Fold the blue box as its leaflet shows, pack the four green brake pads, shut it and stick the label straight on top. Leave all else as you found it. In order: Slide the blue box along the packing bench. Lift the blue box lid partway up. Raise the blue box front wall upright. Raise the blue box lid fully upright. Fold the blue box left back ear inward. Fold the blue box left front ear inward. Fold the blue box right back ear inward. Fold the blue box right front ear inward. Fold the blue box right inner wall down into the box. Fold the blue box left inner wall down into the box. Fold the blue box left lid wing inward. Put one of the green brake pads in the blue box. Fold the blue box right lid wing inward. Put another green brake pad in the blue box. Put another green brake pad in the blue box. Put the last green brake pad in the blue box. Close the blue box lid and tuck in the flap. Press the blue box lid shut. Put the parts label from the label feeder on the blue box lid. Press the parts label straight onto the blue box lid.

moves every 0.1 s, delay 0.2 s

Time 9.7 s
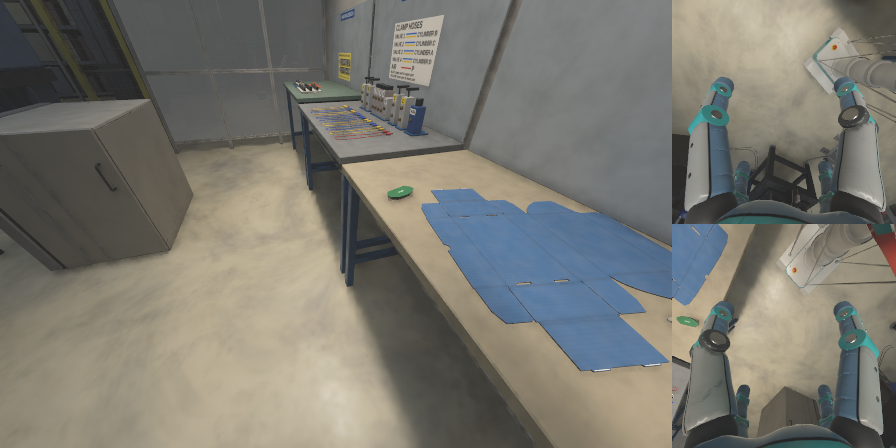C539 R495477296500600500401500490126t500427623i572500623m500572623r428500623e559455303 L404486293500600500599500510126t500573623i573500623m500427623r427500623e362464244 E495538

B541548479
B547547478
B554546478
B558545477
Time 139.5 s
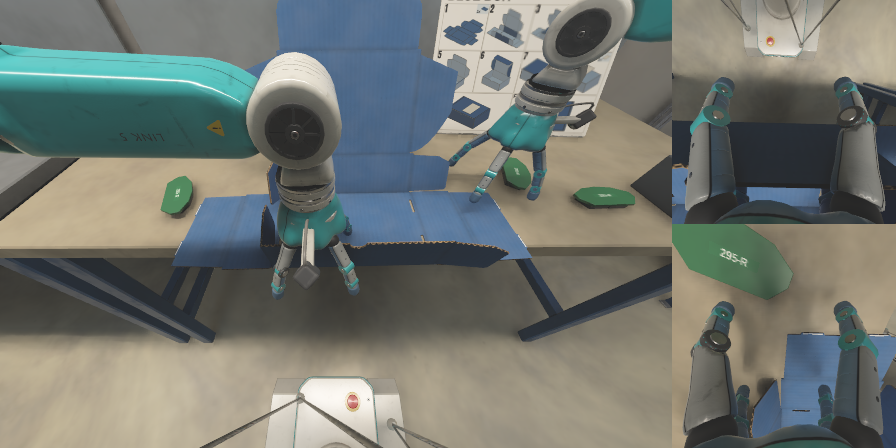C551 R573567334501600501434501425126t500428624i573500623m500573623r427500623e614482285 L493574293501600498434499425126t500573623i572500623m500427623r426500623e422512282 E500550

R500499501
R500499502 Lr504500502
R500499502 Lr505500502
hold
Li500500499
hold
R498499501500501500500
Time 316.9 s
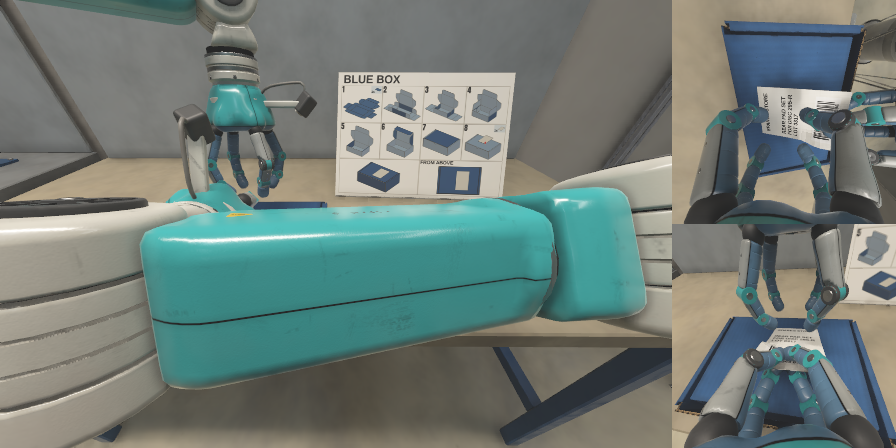C537 R468542308482542589568571481000t500495623i506500623m500506623r494500622e549522274 L468539324500598481571486431050t500531623i531500623m500468623r468500623e410479292 E500536

R500505497 L500505498499500500500
R500505497 L501504497499500500500
R500504497 L501504497498500500500
R500504498 L501504497
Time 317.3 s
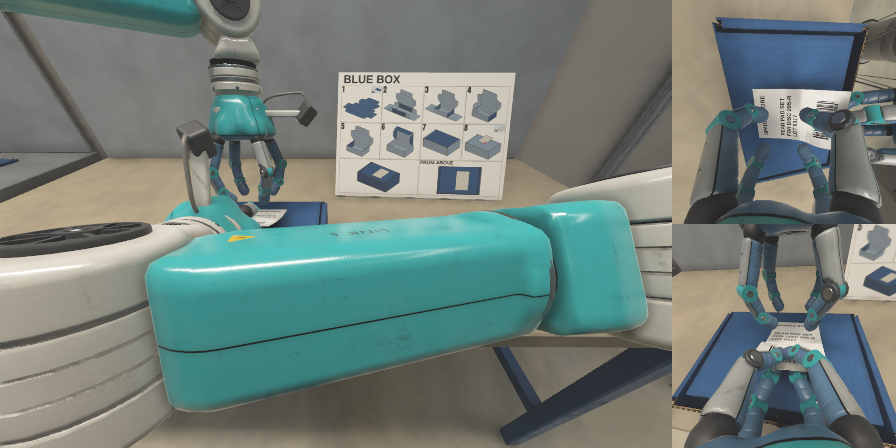C537 R468545308482542589568570481000t500495623i506500623m500506623r494500622e549523273 L468542324501598479571485431050t500531623i531500623m500468623r468500623e410480292 E500536

R500503499 L500504497499500500500
Rr526500478 L500505498
L500506498
L500507499
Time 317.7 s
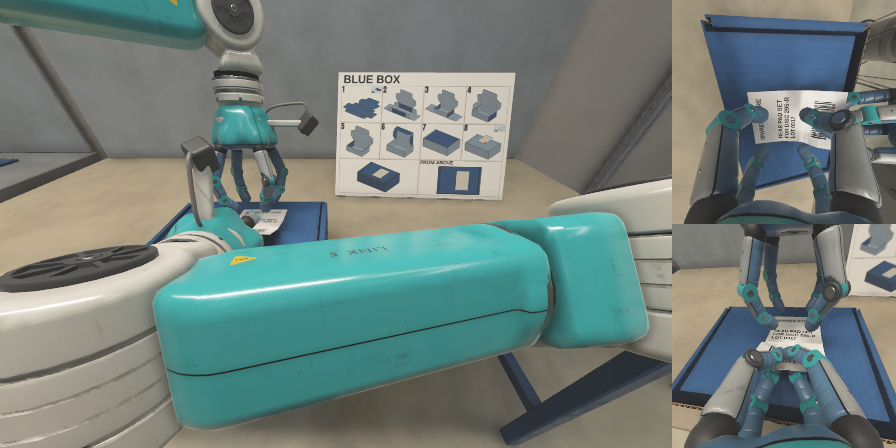C537 R468547307482542589568571481000t500495623i506500623m500506623r494500622e549524272 L469544323501597477571483432050t500531623i531500623m500468623r468500623e411482292 E500536

L500507499
L500506498
Rm501478485 L500506498
L500506498
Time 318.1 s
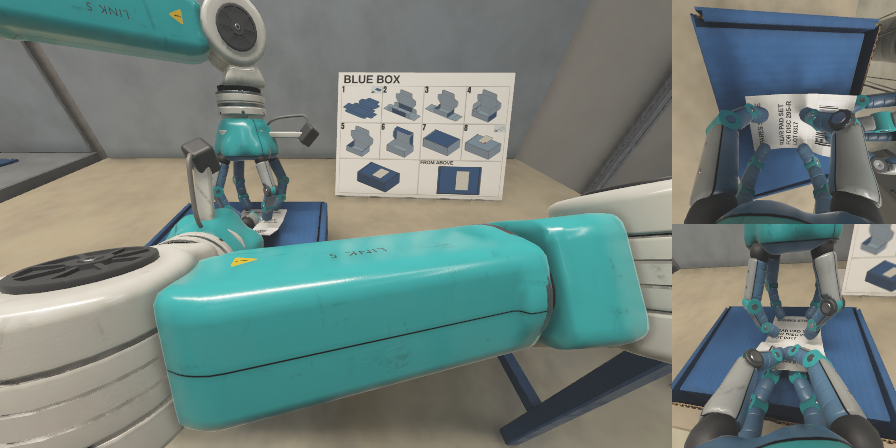C537 R468548307482542589568571481000t500495623i506500623m500506623r494500622e549524272 L469548322501597476571483432050t500531623i531500623m500468623r468500623e412484291 E500536

L500506498
Li501500501
Lm500498501
Li502500501
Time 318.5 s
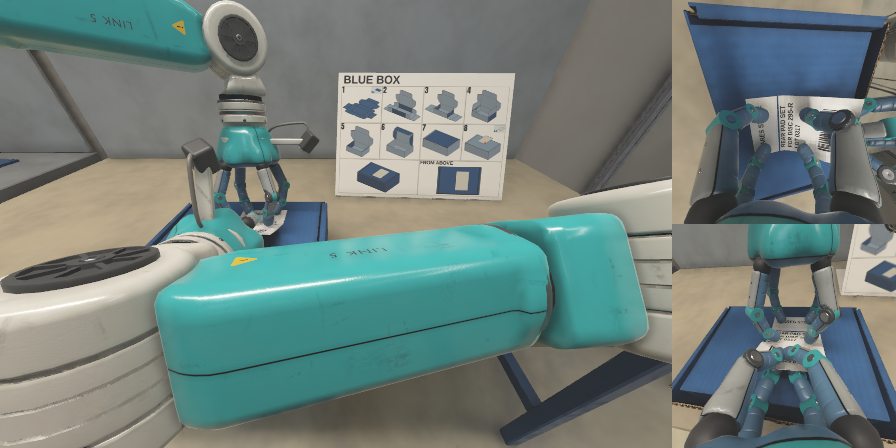C537 R468548307482542589568570481000t500495623i506500623m500506623r494500622e549524272 L469550322501597477571484432048t500531623i531500622m500470622r468500623e412485291 E500536

R500498499i474500479m501479485
Rm501479485 Lm500497502
Rt500519487i472500478m501477484r528500476 Li503500501
Rt500521484i470500474m501474480r530500472 Li503500502
Rt500523482i467500470m501471477r533500468 Lm500496502
Rt500524480i466500468m501470475r534500466
Rt500524481 Li504500502
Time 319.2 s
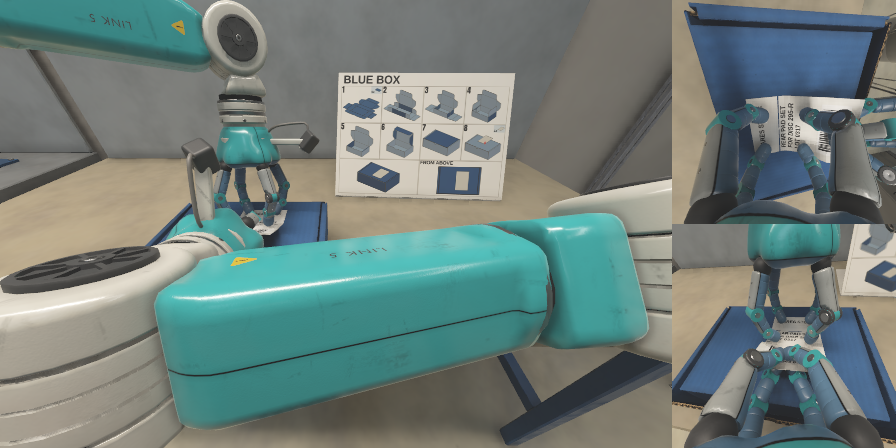C537 R468548307482542589568570481000t500495623i506500623m500506623r494500622e549524272 L469550322501597478571484431048t500531623i531500622m500470622r468500623e411485291 E500536

Rt500499497i496500496 Lm500495502
Rt500491499i507500500
Rt500491498 Li505500502
Rt500490498i507500500 Lm500494502
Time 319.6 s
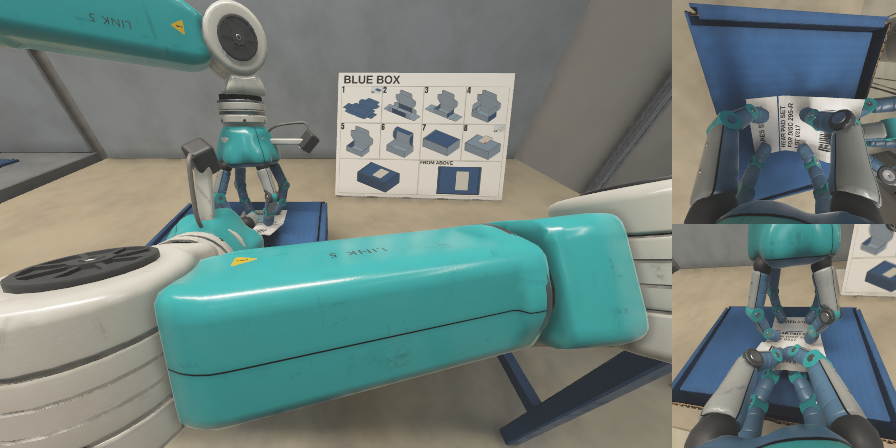C537 R468548307482542589568570481000t500494622i506500623m500506622r495500622e549524272 L469550322501597478571484431048t500531623i530500623m500470623r468500623e411485291 E500536

Rt500489499i507500500 Lt500501500
Rt500492502i507500499 Li505500502m500493502
Rt500496503i508500500 Li506500502
Rt500500503i505500501
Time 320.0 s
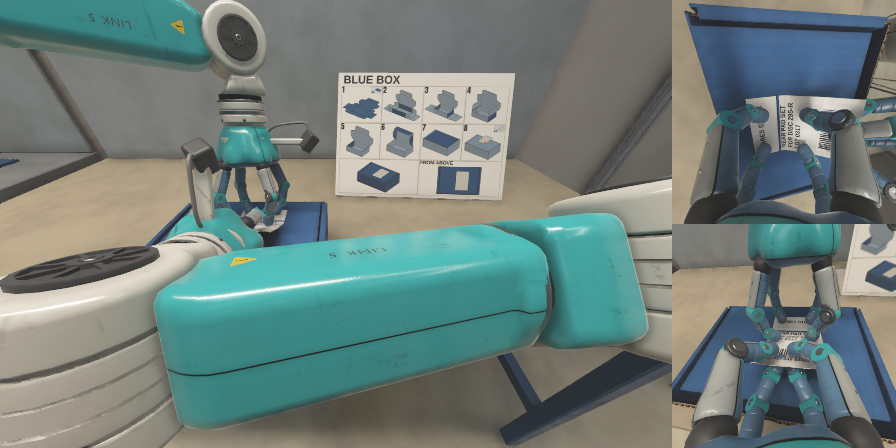C537 R468548307482542589568570481010t500482620i515500623m500505622r497500621e549524272 L469550322501597478571484432048t500531623i531500623m500470623r468500623e411485291 E500536

Lm500492502
Ri501500500
Li507500502
Lm500491502
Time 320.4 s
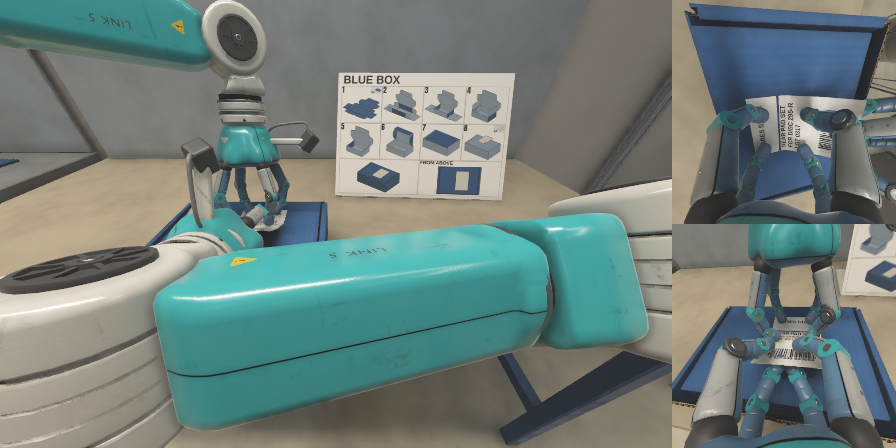C537 R468548307482542589568571481014t500478623i522500623m500505622r497500621e549524272 L469550322501597478571484432049t500532623i531500623m500470623r468500623e411485291 E500536

hold
R500499499
R500499497 Li508500502m500490503
R500499496
R500499495
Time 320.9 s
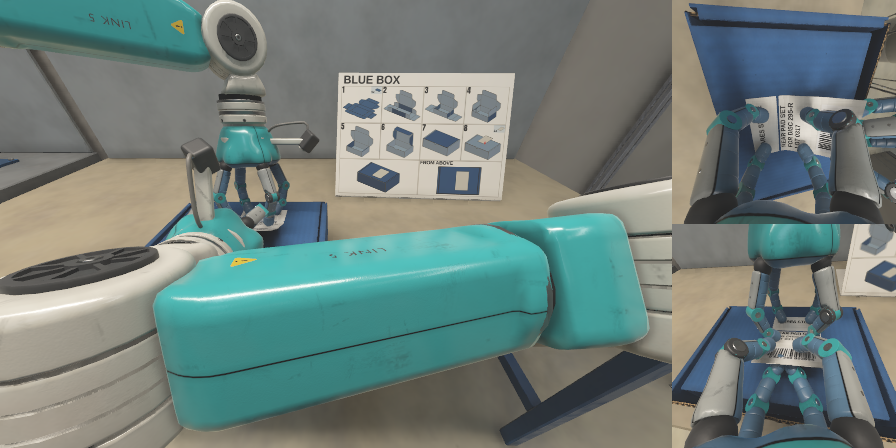C537 R468548307482542589568571481014t500478623i522500623m500505622r497500621e549524272 L469550322501597478571484432049t500532623i531500623m500470623r468500623e411485291 E500536

R500499494 Lm500489502
R500498493 Li509500502
R499498494 Lm500488502
hold
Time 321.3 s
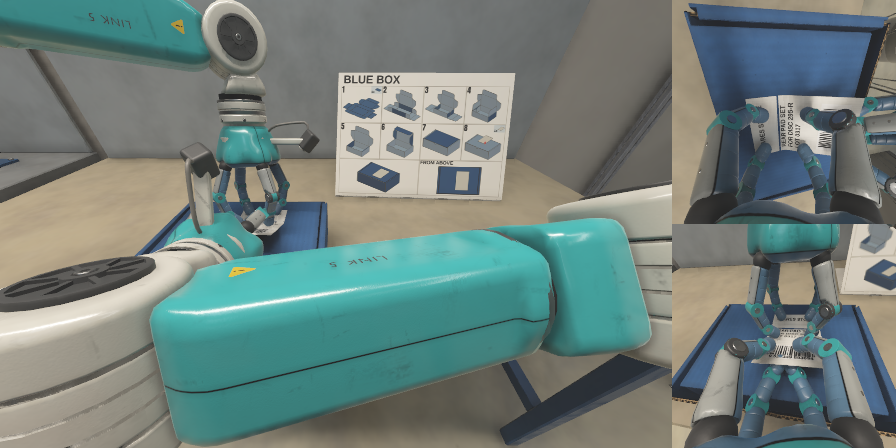C537 R468548306482542589568570481014t500478623i522500623m500505622r497500621e549525272 L469550322501597478571484431049t500532623i531500623m500470623r468500623e411485291 E500536

hold
L499505499m500487502
Li510500502
R499497497498500500500
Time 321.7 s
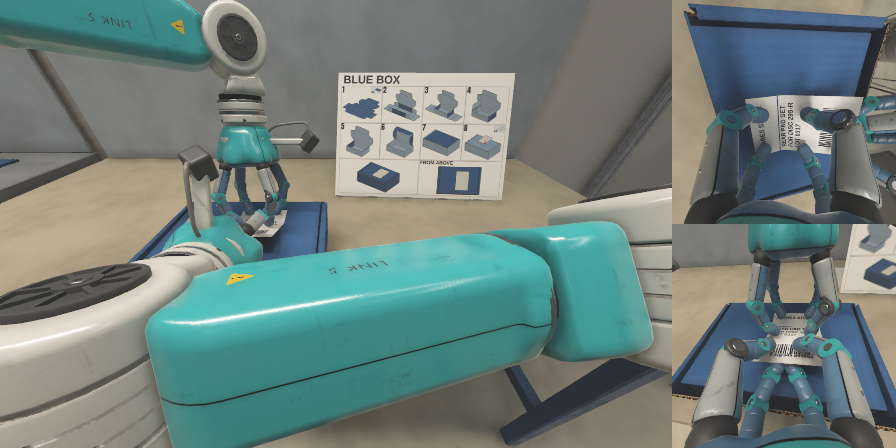C537 R468548305482542589568570481014t500478623i522500623m500506622r497500621e549525271 L469550322501597478571484432049t500532623i531500623m500470623r468500623e411485291 E500536

R499497497494500500500
R498497498491500500500 Lm500487503
R498497498491500501500 Li511500502m500486503
R498497498491499501500
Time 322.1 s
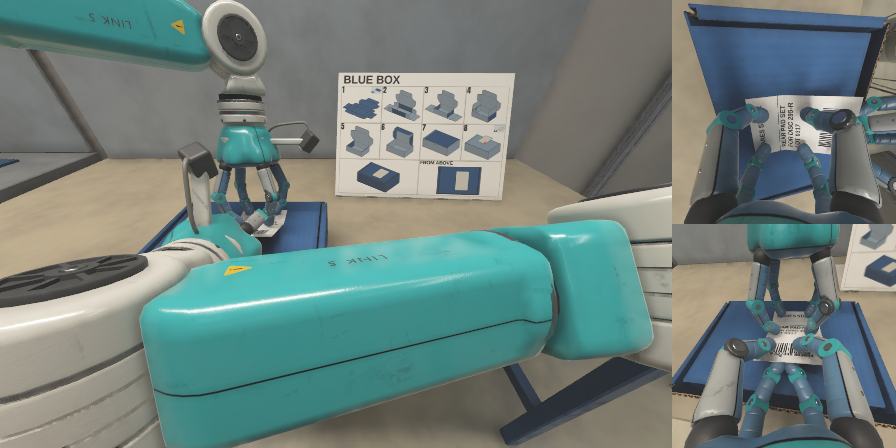C537 R468548305482546587568569478014t500478623i522500623m500506622r497500621e549525272 L469550322501597478571484432049t500532623i531500623m500469623r468500623e411485291 E500536

R499498499491500500500
R500498500491500500500
R499498499490500500500 Lm500486502
R499498499493500500500
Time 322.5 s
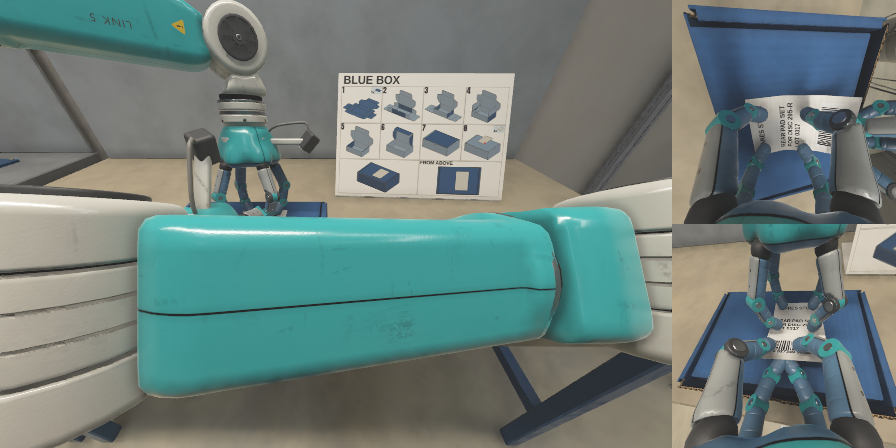C537 R467548304482557580568566468014t500478623i522500623m500506622r497500621e548525272 L469550322501597478571484431050t500532623i532500623m500469623r468500623e411485292 E500536

R499499500497500500500
hold
hold
Lm500485502
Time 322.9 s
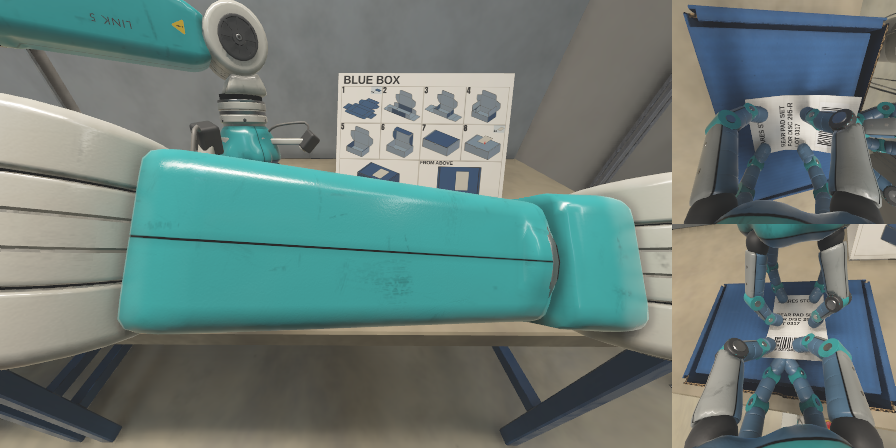C537 R467548304482565574568562462014t500478623i522500623m500506622r497500621e548524272 L469550322501597478571484431050t500532623i532500623m500469623r468500623e411485292 E500536

R501498496502500500500
R502498489507500500500
R505498486510499500500
R509496488509497500500
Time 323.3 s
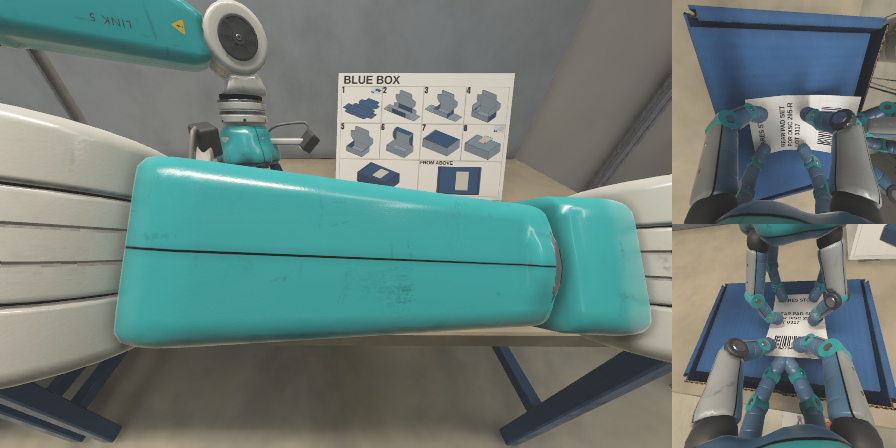C537 R467548302482563576568564464014t500478623i522500623m500506622r497500621e548525272 L469550322501597478571484431050t500532623i532500623m500469623r468500623e411485292 E500536

R512495490509496500500
R515494492509495500500
R517493493508495500500
R521492496507496501500
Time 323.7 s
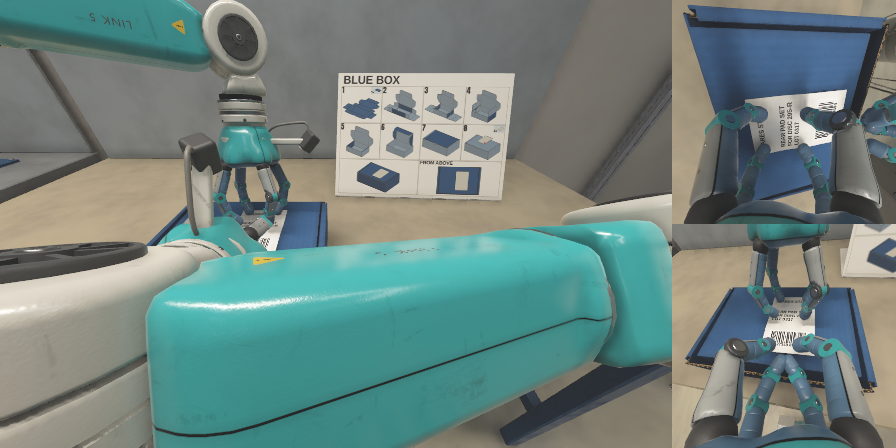C537 R472546297478551583569568477014t500478623i522500623m500506622r497500621e552526272 L469550322501597478571484431050t500532623i532500623m500468623r468500623e411485292 E500536

R525492499506498500500 Li509500502m500486503
R527493502506499500500
R528493502506500500500
R529493502505500500500e527499502
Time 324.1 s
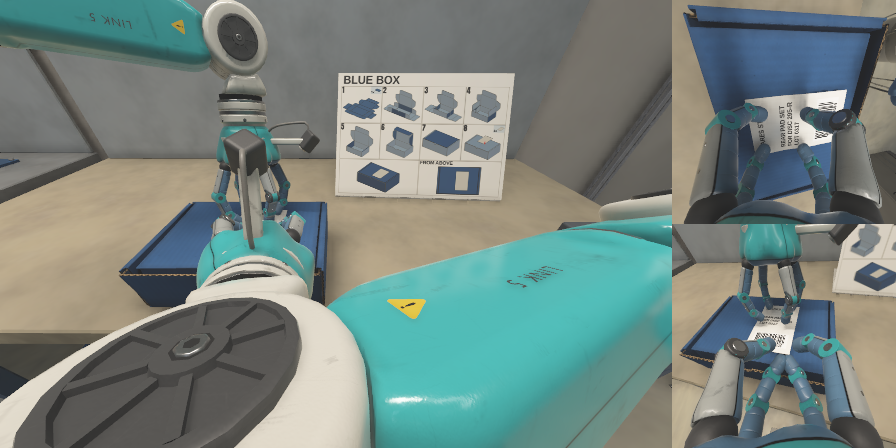C537 R482543296473542587570571488014t500478623i522500623m500506622r497500621e562525275 L469550322501597478571484431050t500532623i532500623m500468623r468500623e411485292 E500536

R529493501505500500500
R528493501505500500500
R527493501505500500500 Li508500502
R528493501505501500500
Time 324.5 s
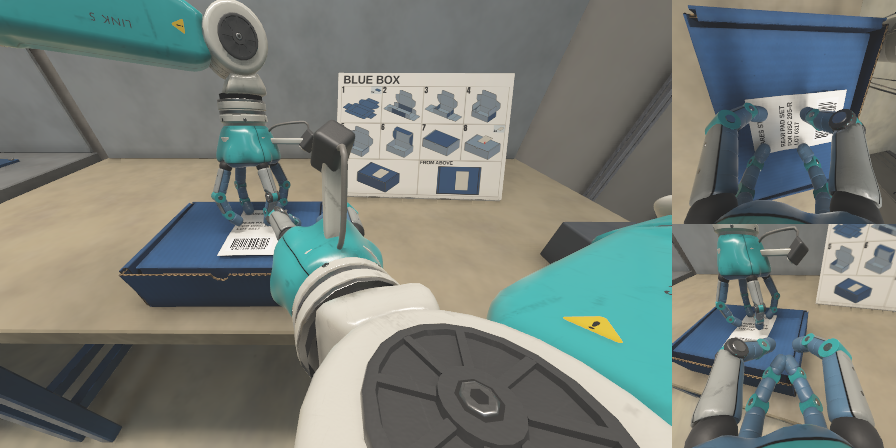C537 R494540296472535590570572494014t500478623i522500623m500506622r497500621e574524277 L469549322501597478571484431051t500532623i533500623m500468623r468500623e411485292 E500536

R529495501505501500500
R529497502504500500500
R529497501503500499500 Lm500486502
R529497501503500499500 Li507500502
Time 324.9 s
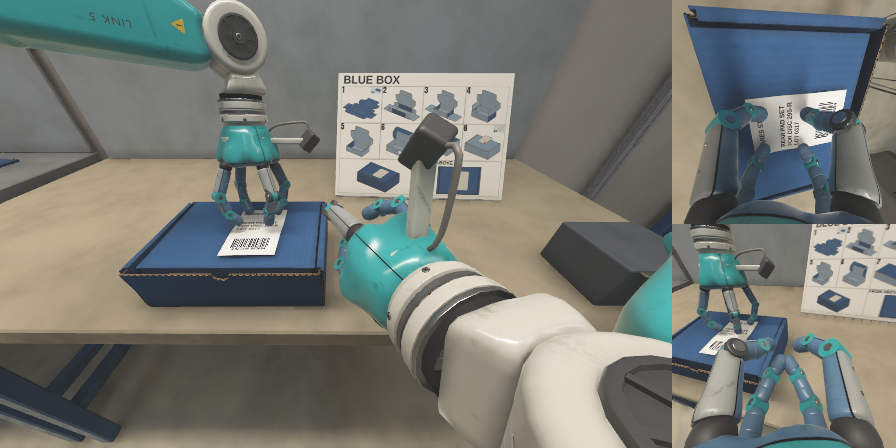C537 R507538297473528592569572499014t500478623i522500623m500506622r497500621e586521278 L469549322501597478571484431051t500532623i533500623m500468623r468500623e411485292 E500536

R529497501503500500500
R530496501504500500500
R529497500504500500500
R529498500503500500500
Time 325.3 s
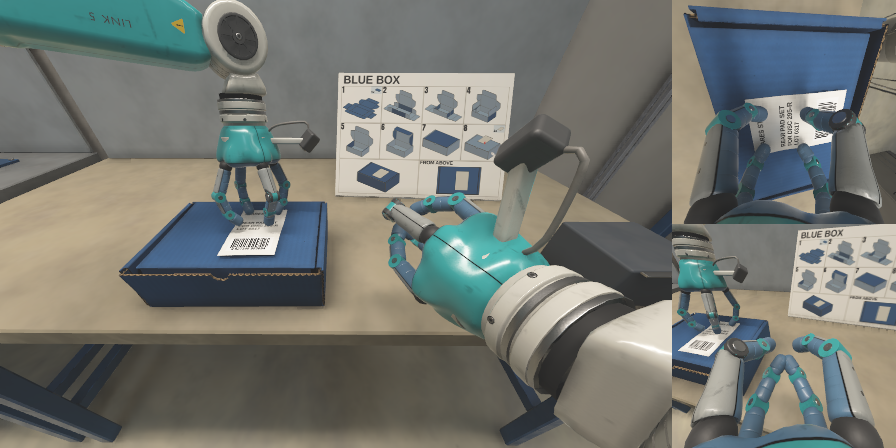C537 R520537297473523593570572503014t500478623i522500623m500506622r497500621e599517276 L469549322501597478571484431051t500532623i532500623m500468623r468500623e411485292 E500536

R529497501503501500500
R529496501503500500500
R522497500503500500500 Li506500501
R511498500
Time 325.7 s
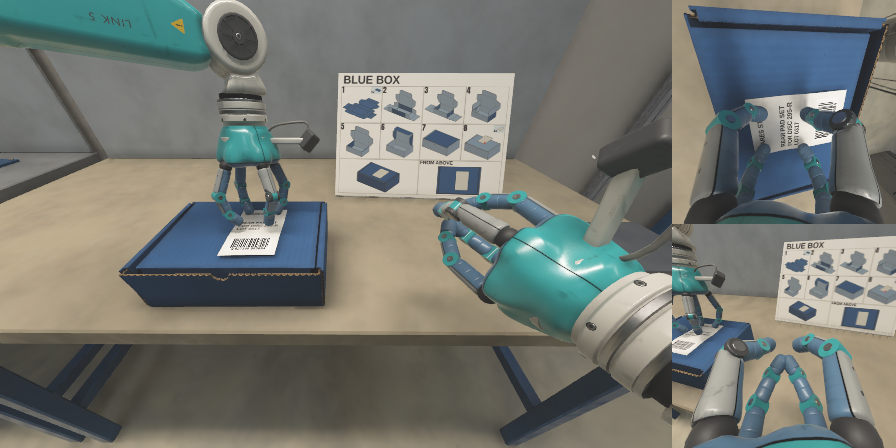C537 R533536298473518594570572506014t500478623i522500623m500506622r497500621e613511272 L469549322501597478571484431051t500532623i532500623m500468623r468500623e411485292 E500536

hold
hold
hold
Lm500487502
R499499501
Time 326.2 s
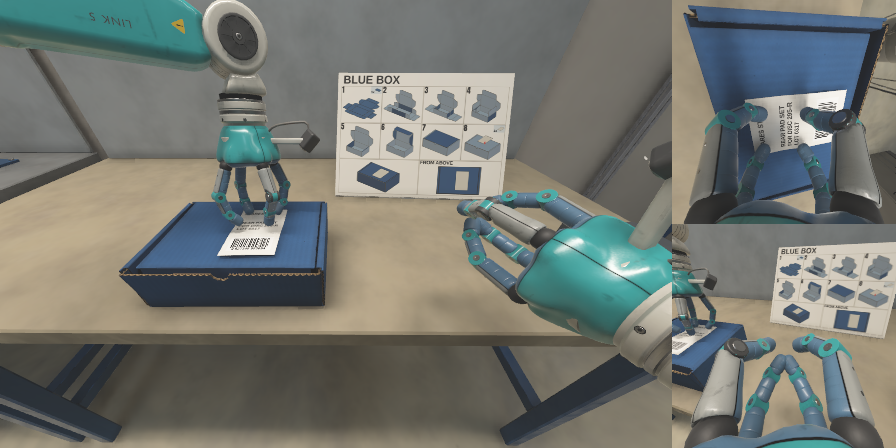C537 R538536298473516595570571508014t500478623i522500623m500506622r497500621e619508270 L469549322501597478571484431051t500532623i533500623m500468623r468500623e411485292 E500536

Li505500501
R500499501
R500499501
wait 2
L498499499
L498493498i504500502
L499490498500497500500i501500501
L500489497501494500500i497500499m500499500
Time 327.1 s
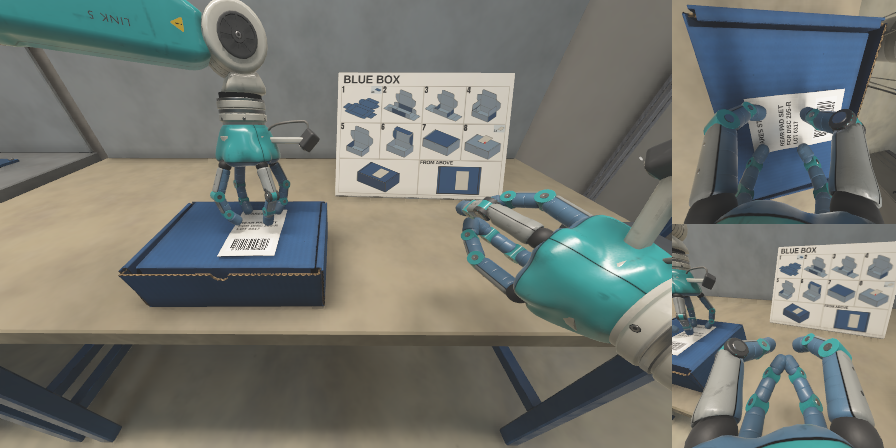C537 R538536298473517595570571507014t500478623i522500623m500506622r497500621e618508270 L469549322500597477571484431055t500532623i536500624m500463624r468500623e411485291 E500536

L500492496503490501500i496500499m500509499
L500496496505486501500i496500499m500511498
L500499496506484501500
L500499495505483502500m500505499
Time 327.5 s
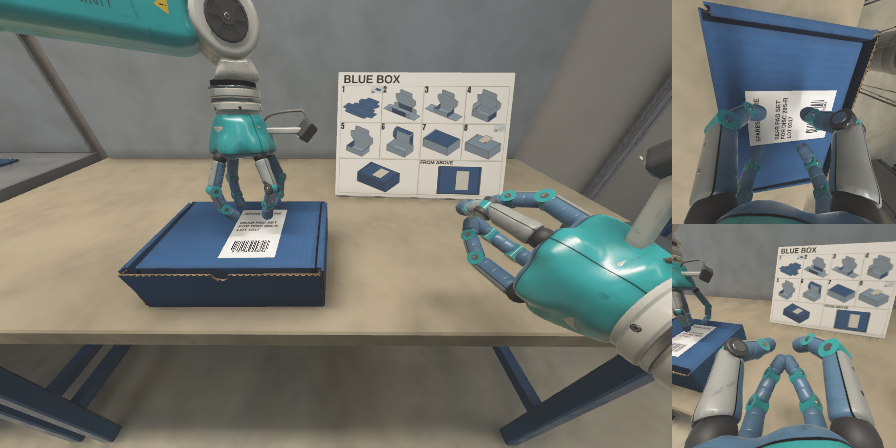C537 R538536298473517595570571507014t500478623i522500623m500506622r497500621e618508270 L469546321502598481579487440057t500532623i534500624m500462625r468500623e409483291 E500536

L501499495505483502500
L501500496506484501500
L500500496506484501500
L500499495505483502500
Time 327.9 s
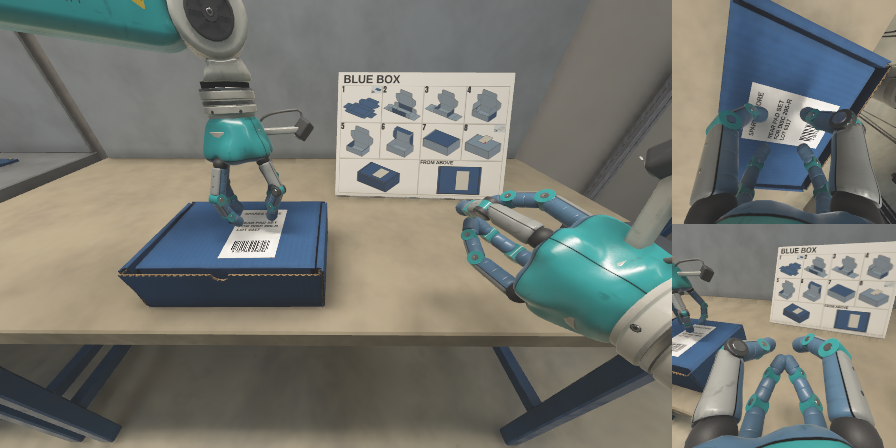C537 R538536298473517595570571507014t500478623i522500623m500506622r497500621e618508270 L469546319503599490592493461051t500532623i532500623m500468623r468500623e405482290 E500536

L501499495505483502500
L501500496506483501500e497496499
L500500496506484501500
L500499496505485501500
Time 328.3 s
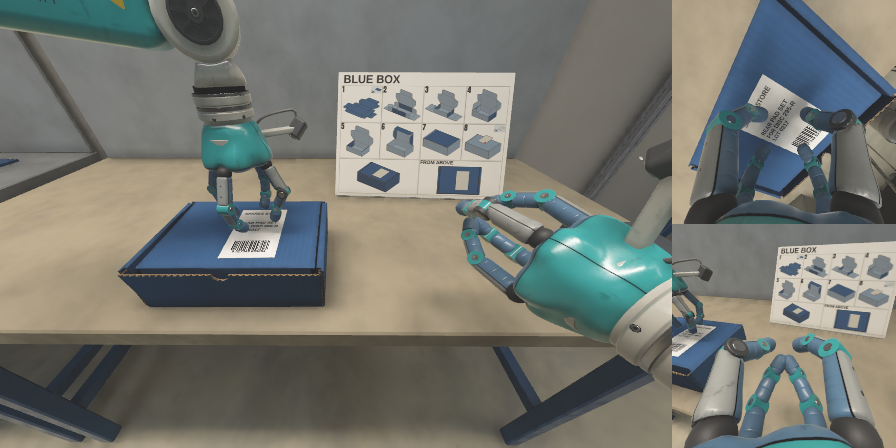C537 R538536298473517595570571507014t500478623i522500623m500506622r497500621e618508270 L469547318502600499599498485050t500532623i532500623m500468623r468500623e403482289 E500536

L500502497503490501500
L500504499
L500505499
L500505499
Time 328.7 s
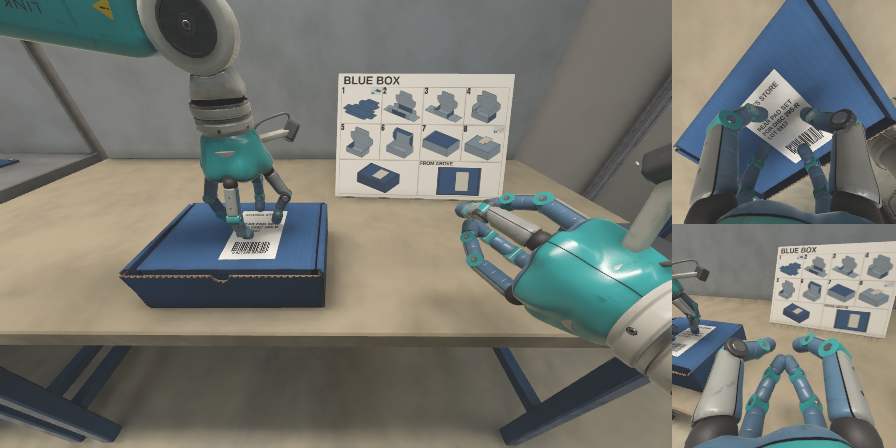C537 R538537298473517595570571507014t500478623i522500623m500506622r497500621e618508269 L469549317500600505600500503050t500532623i532500623m500468623r468500623e402482289 E500536

L500505499
L500505499
L500506499
L500507499
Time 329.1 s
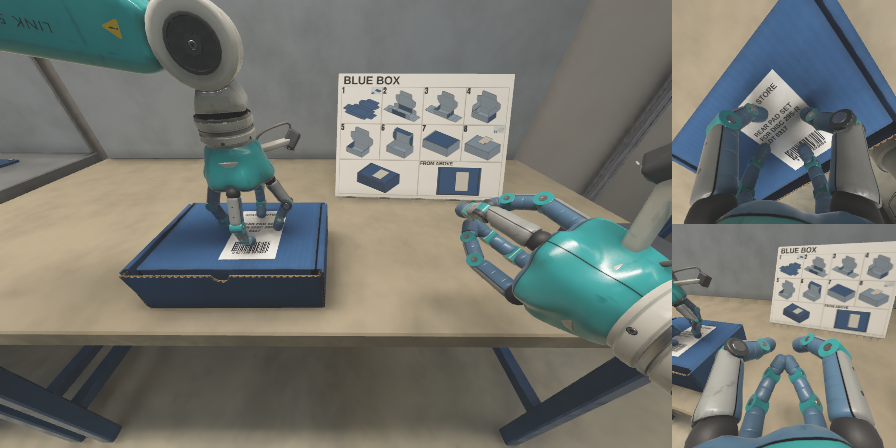C537 R538537298473517595570571507014t500478623i522500623m500506622r497500621e618508269 L469552317500600505600499503050t500532623i532500623m500468623r468500623e403484289 E500536

L500508499r500500501
hold
hold
Lr500500502
Lt500499500
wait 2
L500501499r499500502
L500495499m500501501
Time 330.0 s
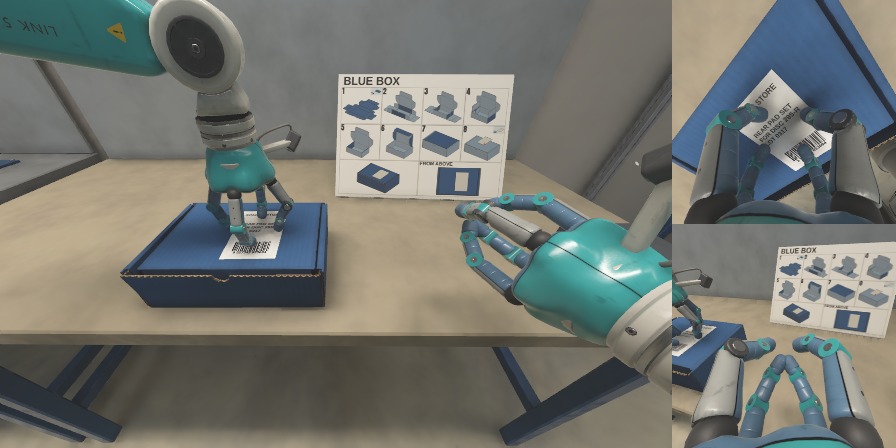C537 R538537298473516595570571508014t500478623i522500623m500506622r497500621e618508270 L469552317500600505600500503050t500532623i532500623m500468623r468500622e403484289 E500536

L500492496r498500502
L500491491t500501500
L500494487r501500499
L500497486
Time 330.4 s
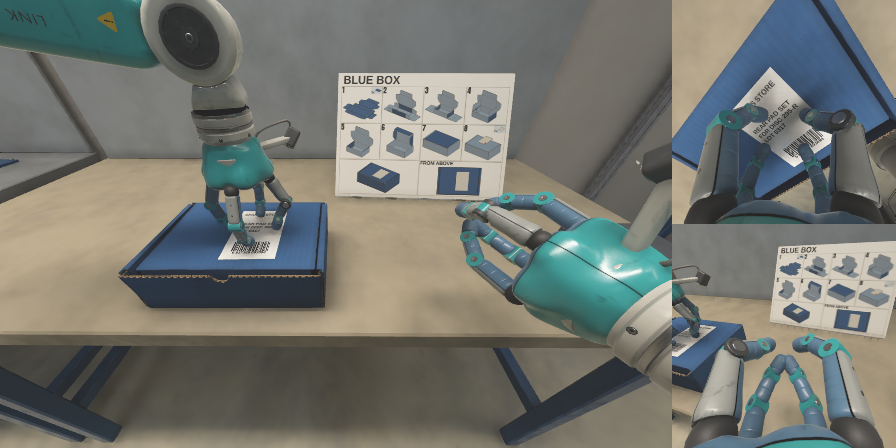C537 R538536298473517595570571507014t500478623i522500623m500506622r497500621e618508269 L469550316500600505600500503049t500531623i532500623m500469624r467500624e403483288 E500536

L500499485m500499500
L500500485
L500502490
L500504497
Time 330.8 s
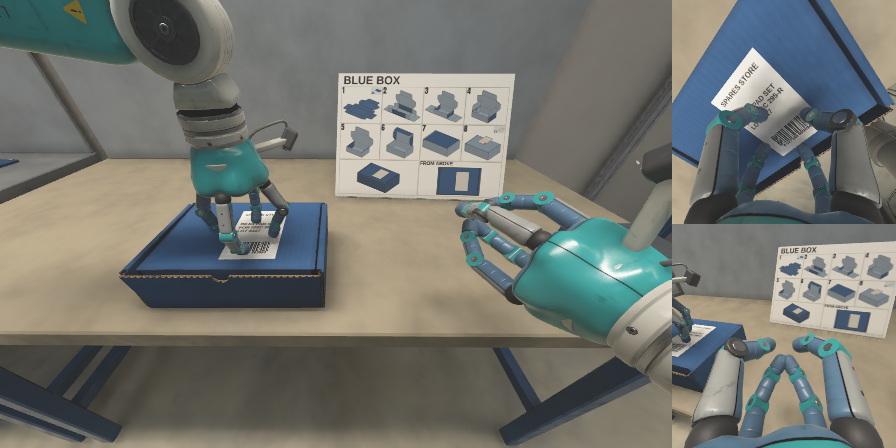C537 R538536298473517595570571507014t500478623i522500623m500506622r497500621e618508269 L469550310500600505600499503050t500532623i532500623m500469624r469500623e401483288 E500536

L501506499
L500506499
L500506499
L500508499
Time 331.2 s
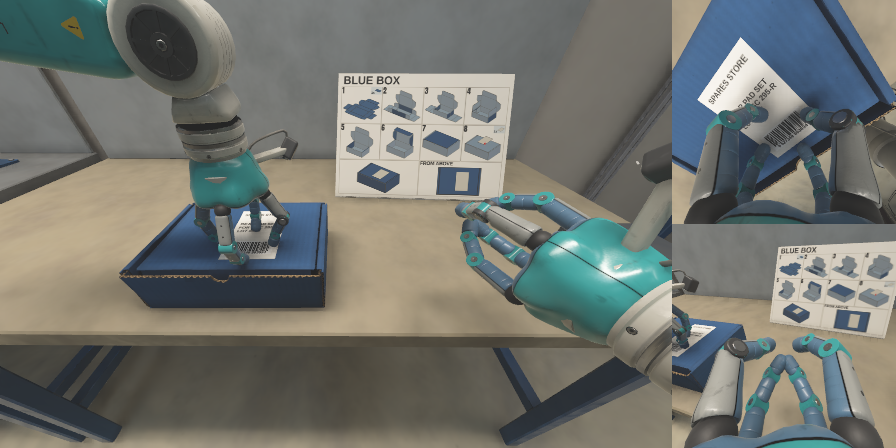C537 R538537298473517595570571507014t500478623i522500623m500506622r497500621e618508269 L469552308500600505600500503051t500532623i532500623m500468623r469500623e401484287 E500536

L500508499m500501500
Lr499500501
hold
Lm500501501
Lt500499500
hold
Lr499500502
Lt500499501m500502501
hold
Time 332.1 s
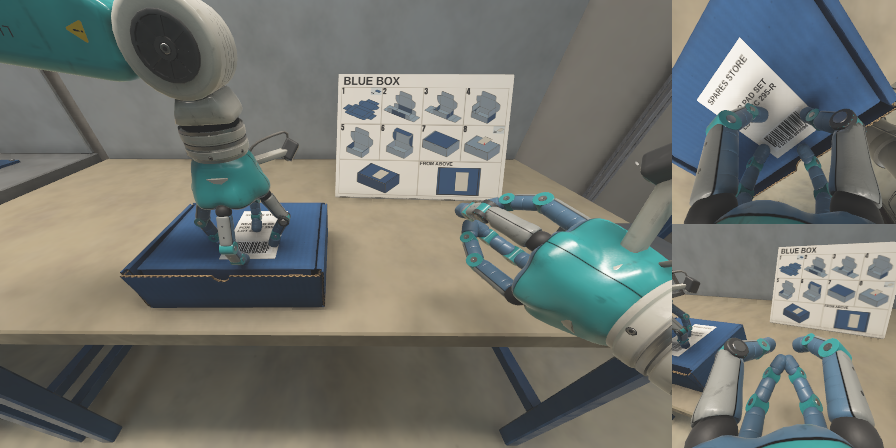C537 R538537298473517595570571508014t500478623i522500623m500506622r497500621e618508270 L470552309500600505600500503051t500532623i532500623m500468623r469500623e401485288 E500536

Lm500502501
L500507499
L500501499
L500493499m500502501r498500502
L500486499r498500501
L500480499m500500499
L500479499t500501499m500499499r501500499
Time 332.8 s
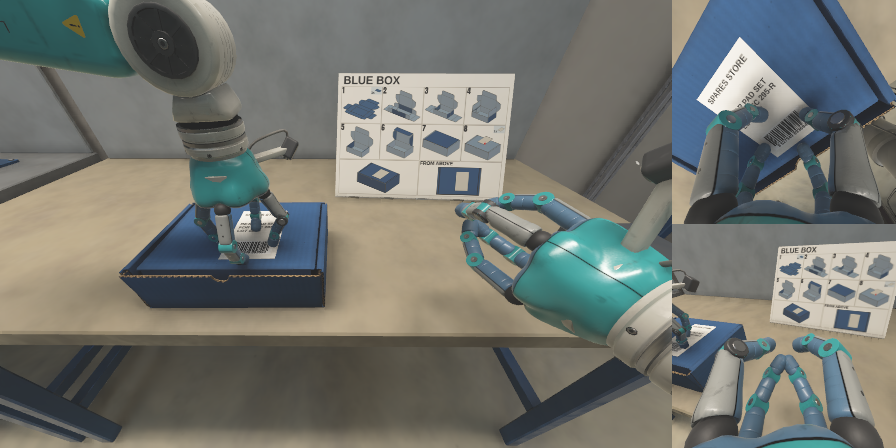C537 R538537298473517595570571507014t500478623i522500623m500506622r497500621e618508269 L470551308500600505600500503049t500531624i532500623m500469624r468500624e401484287 E500536

L500480500
L499488500
L499495499
hold
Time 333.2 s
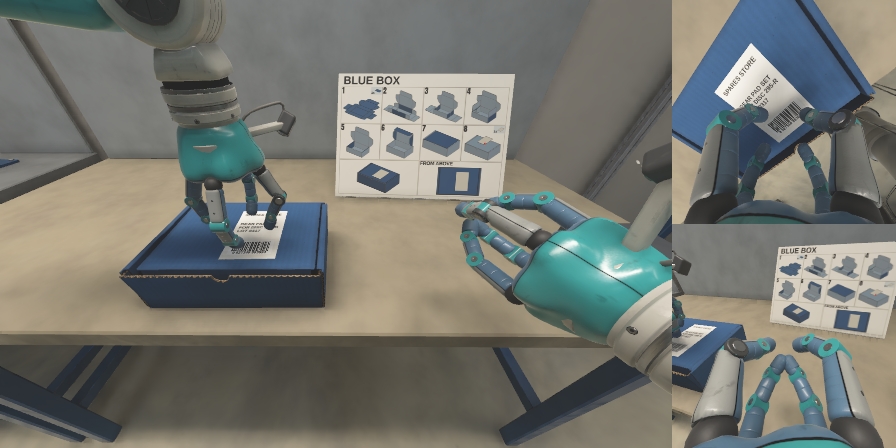C537 R538536298473517595570571507014t500478623i522500623m500506622r497500621e618508269 L470543308500600505600499503049t500532623i532500623m500469623r468500624e400480288 E500536

hold
Rt500501499i499500500m500484487r520500482 L488490497499504500500t500504500i505500500m500496500r496500499
Rt500493500i507500500m500514500r490500499 L475482494499507500500t500513500i513500500m500487500r487500499
Rt500484500i516500500m500526501r470500502 L469479493499508500500t500520500i521500500m500480500r479500500
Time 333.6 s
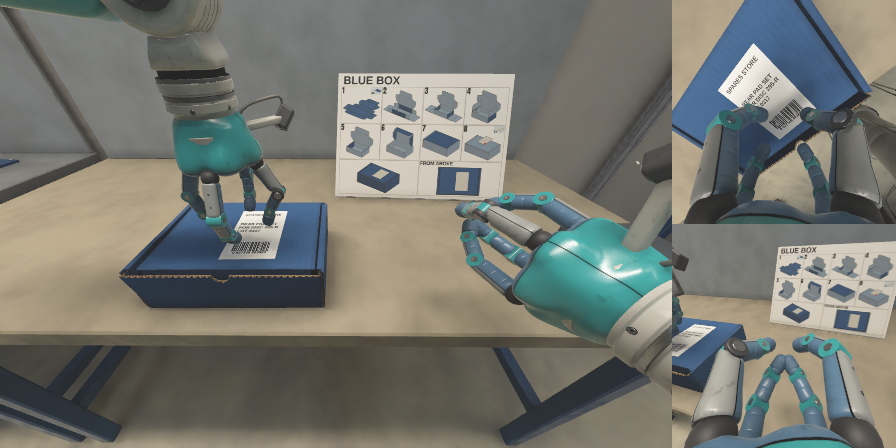C537 R538537298473517595570571507014t500478623i522500623m500506622r497500621e618508269 L469542308500600505600500502051t500532623i532500623m500468623r468500624e399479288 E500536

Rt500477500i523500500m500531501r461500505 L469479493498508500500t500524500i525500500m500475500r474500500
Rt500475500i526500500m500538501r457500504 L471479494498508501500t500517500m500481500
Rt500475500i527500500m500535500r463500501 L470480494498508501500i511500499
L469483493498507500500
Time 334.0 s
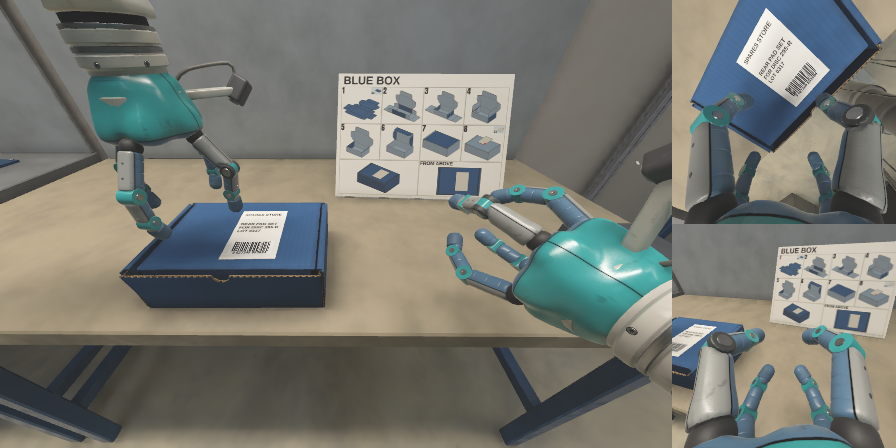C537 R538537298473517595570571507059t500460624i539500623m500532624r469500623e618508269 L456533305501600503600499490097t500556623i555500624m500446624r445500624e388473282 E500536

L468485492499507500500
Rr495500499 L467488491500507500500t500501500
L467489491500507500500
L467489490499507501500
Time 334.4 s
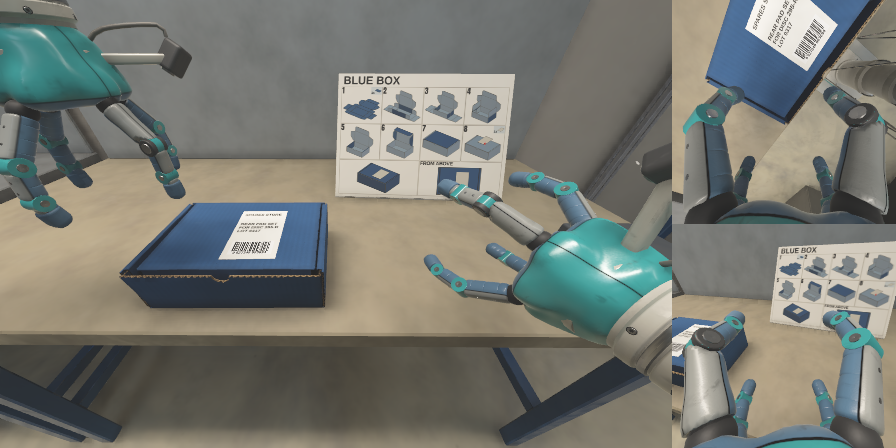C537 R538537298473517595570571507108t500439624i561500623m500560623r439500624e618508269 L442527302501600501598499479109t500561623i561500623m500439623r439500623e377467273 E500536

L467489490500507501500
L467489491500507500500
L466490491500507500500
L466490492500508500500
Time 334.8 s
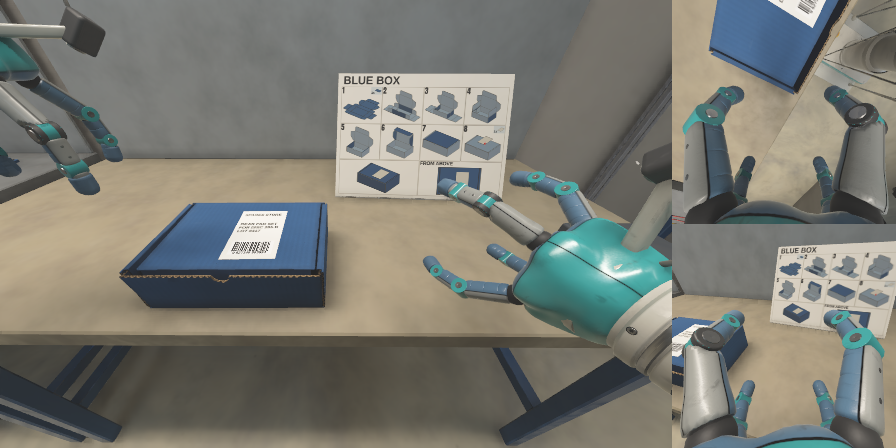C537 R538537298473517595570571507109t500439624i561500623m500561623r438500623e618508269 L427523298500600501595500468110t500562623i562500623m500439623r439500623e367463260 E500536

L469490492500507500500
L481493495
L494496498500501501500
hold
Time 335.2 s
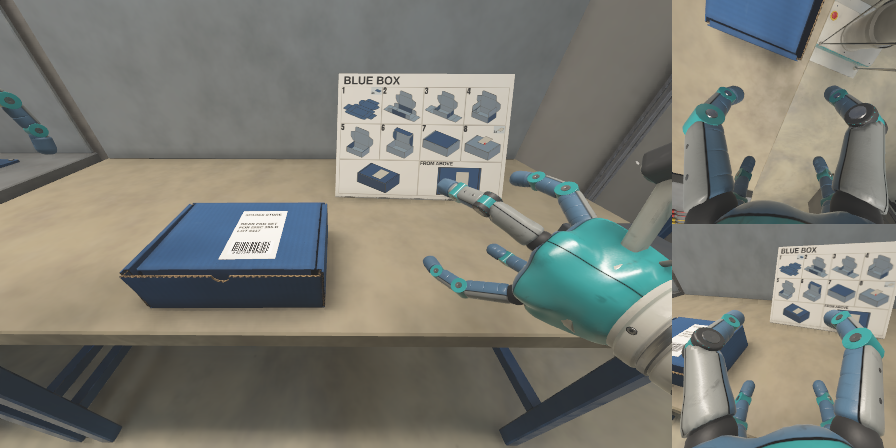C537 R538537298473517595570571508109t500439624i561500623m500561623r438500623e618508270 L413519294501600501591500459110t500562623i562500623m500439623r439500623e360457246 E500536

L501499500
hold
hold
R500498499
R500498498
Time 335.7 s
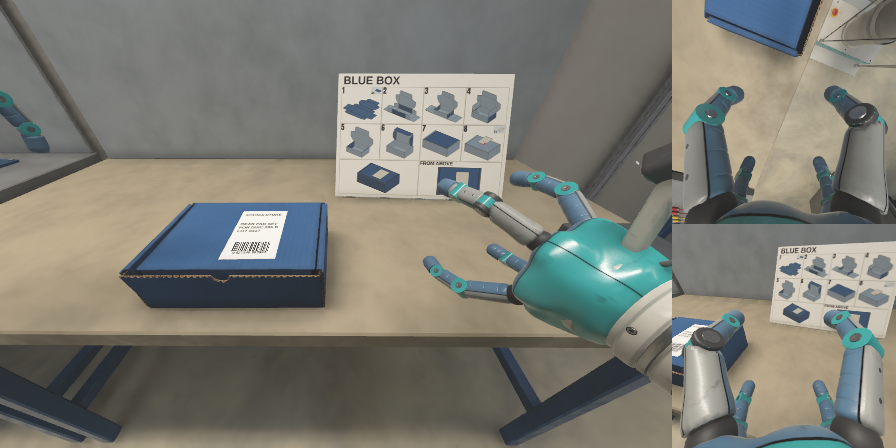C537 R538537298473517595570571507109t500439624i561500623m500561623r438500623e618508270 L413519294500600501591500458110t500562623i562500623m500439623r439500623e360457245 E500536

hold
R500498499
hold
hold
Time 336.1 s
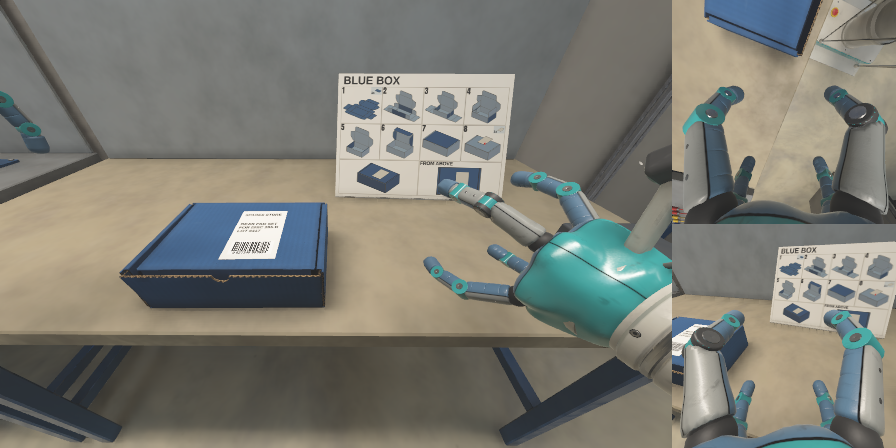C537 R538536297473517595570571507109t500439624i561500623m500561623r438500623e618508269 L413519294500600501591500458110t500562623i562500623m500439623r439500623e360457245 E500536

hold
hold
hold
hold
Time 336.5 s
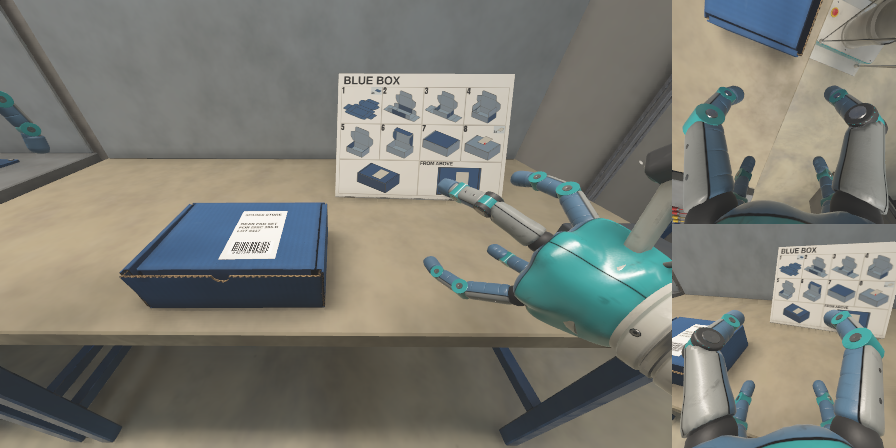C537 R538536297473517595570571507109t500439624i561500623m500561623r438500623e618508269 L413519294500600501591500458110t500562623i562500623m500439623r439500623e360457245 E500536

hold
hold
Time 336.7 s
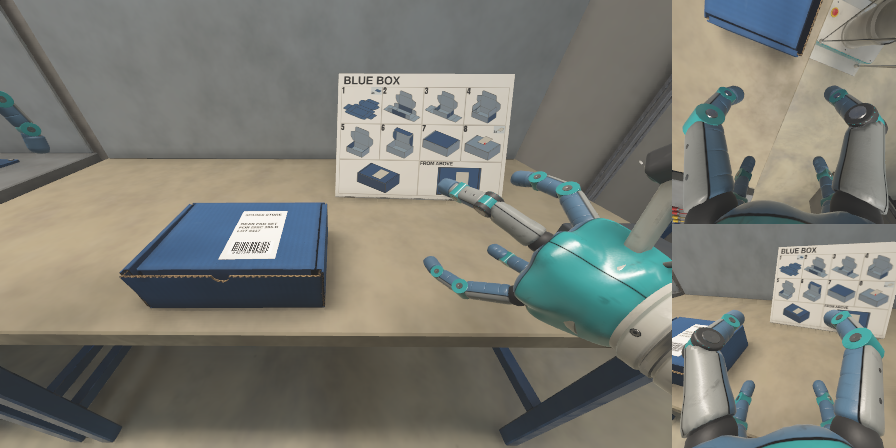C537 R538536297473517595570571507109t500439624i561500623m500561623r438500623e618508269 L413519294500600501591500458110t500562623i562500623m500439623r439500623e360457245 E500536

hold
hold
hold
hold
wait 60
done
